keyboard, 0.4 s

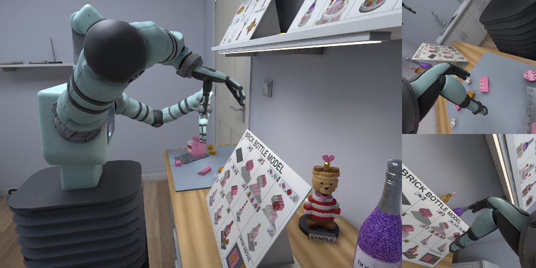R 54 120 642, 21 95 -23, 97 -24 -7, 81, tips 13 -10 103, 18 89 104, 3 89 105. L 2 352 1106, 0 100 1, -1 -1 100, 78, tips 13 6 104, 18 -84 106, 3 -85 106. Base. Camera 504, 0 29 96, 100 2 0

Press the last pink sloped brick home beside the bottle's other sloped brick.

L> d6 f9 s38 e14 x1
